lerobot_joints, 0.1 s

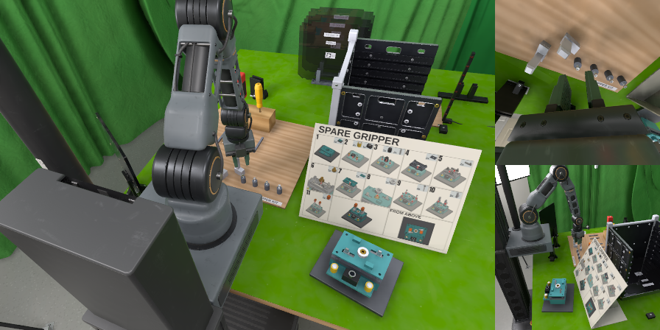R joints -9 39 129 -1 12 -22, 385 51 109, 0 0 -100, 52 -85 0, 27. Torso joints 592. Base. Camera -291 -300 851, 63 31 -71, 37 -93 -7
{"j1.pos": -8.9, "j2.pos": 38.6, "j3.pos": 129.3, "j4.pos": -0.7, "j5.pos": 12.0, "j6.pos": -21.9, "grip.pos": 28, "t1.pos": 592.1, "forward.pos": 0.0, "left.pos": 0.0, "turn_left.pos": 0.0}

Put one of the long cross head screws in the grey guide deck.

{"j1.pos": -9.1, "j2.pos": 44.2, "j3.pos": 127.5, "j4.pos": -0.9, "j5.pos": 8.3, "j6.pos": -21.4, "grip.pos": 28, "t1.pos": 592.1, "forward.pos": 0.1, "left.pos": 0.0, "turn_left.pos": 0.0}
